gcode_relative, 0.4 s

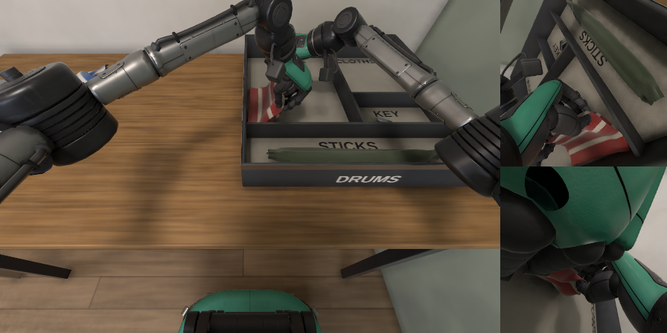R 738 -81 89, 46 13 -88, 18 95 24, 0, tips 17 41 122, 21 56 125, 4 56 125, -13 51 122, -27 53 109. L 593 -83 89, 23 24 -94, -6 97 23, 0, tips 15 -40 123, 20 -56 125, 3 -54 125, -13 -50 122, -27 -51 109. Base. Head 0 43. Camera 169 0 415, 58 0 -82, 0 -100 0

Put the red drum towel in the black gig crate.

T1 G91 G1 X-0.1 Y-12.9 Z-14.3 A1.7 B-0.7 C1.0 S0.0
T2 G91 G1 X0.9 Y-13.0 Z-12.8 A1.8 B0.2 C0.4 S0.0
